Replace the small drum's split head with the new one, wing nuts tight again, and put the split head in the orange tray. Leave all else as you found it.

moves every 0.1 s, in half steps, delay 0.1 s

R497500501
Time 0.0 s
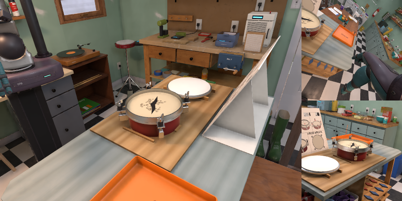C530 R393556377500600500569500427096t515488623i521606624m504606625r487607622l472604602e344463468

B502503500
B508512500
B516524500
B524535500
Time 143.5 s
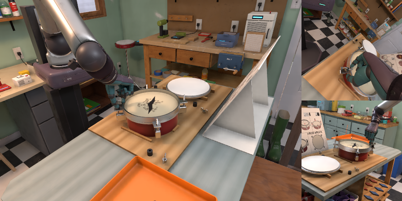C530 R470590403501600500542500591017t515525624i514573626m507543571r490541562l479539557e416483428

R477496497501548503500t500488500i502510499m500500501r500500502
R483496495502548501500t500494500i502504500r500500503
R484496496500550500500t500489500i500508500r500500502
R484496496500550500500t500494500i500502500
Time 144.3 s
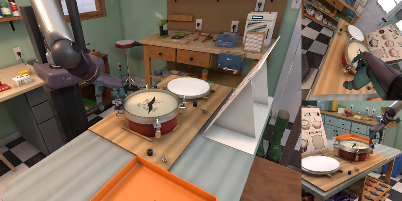C530 R464590401500600500584500555047t515504624i515590625m507543574r490540566l479539560e408476435

R492498499498522499500
hold
hold
hold
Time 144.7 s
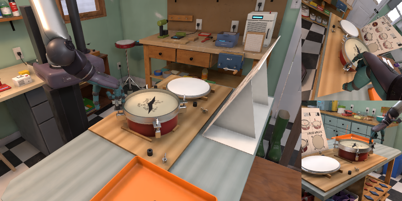C530 R463589401500600500591500541055t515499624i515594625m507543574r490540566l479539560e407474438

hold
R497500503
R492500503
R487500506
R484498507
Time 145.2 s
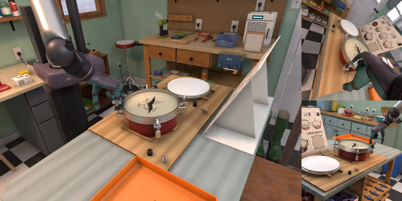C530 R463589401500600500591500541055t515499624i515594625m507543574r490540566l479539560e406474438

R484498507
R484498507
R485500505
R485500505
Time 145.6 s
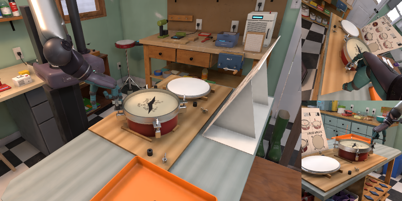C530 R460589402500600500591500541055t515499624i515594625m507543574r490540566l479539560e405474439

R486500507
R486500507
R484498507
R483498506
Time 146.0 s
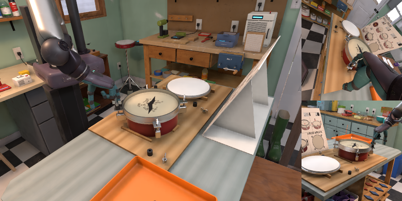C530 R458589403500600500591500541055t515499624i515594625m507543574r490540566l479539560e405473440

R483498504
R484500502
R486500498
R485498494
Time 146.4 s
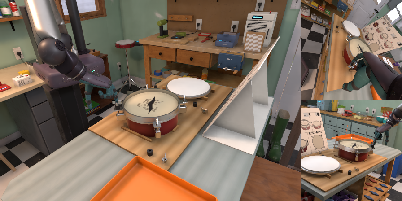C530 R456589403500600500591500541055t515499624i515594625m507543574r490540566l479539560e404473440

R486498492
R489498491
R490498487
R493498486
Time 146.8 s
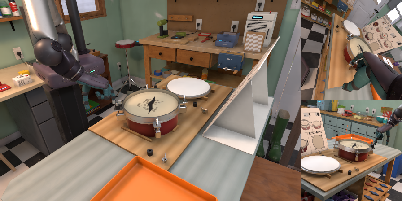C530 R454589402500600500591500541055t515499624i515595625m507543574r490540566l479539560e403473440

R495498485500500500500
R498498484
R502498486i498497501
R503498486
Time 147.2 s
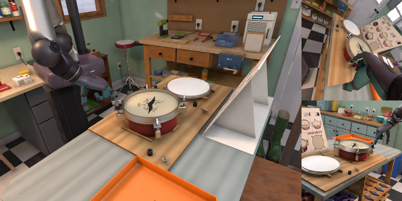C530 R453589399500600500591500541056t515499624i516596625m507543574r490540566l479539560e403473439

R505498487
R508498486i497497500
R510500487e511506494
R512500487e513506494
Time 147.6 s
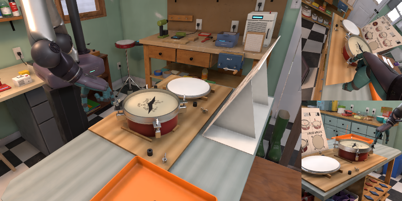C530 R454589397500600500591500542054t515499624i517593626m507543574r490540566l479539560e404474437

R513500490i497501500
R515500495
R514500497i498503499
R514500502i499504499
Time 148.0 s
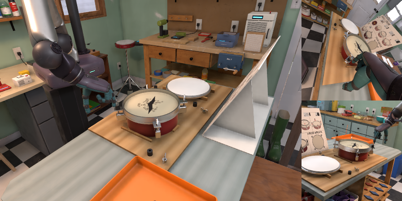C530 R456589396500600500591500541053t515499624i514590626m507543574r490540566l479539560e405475436

R515498506i499505499
R513498510i499506499
R513498512i500506499
R509498515i500507499
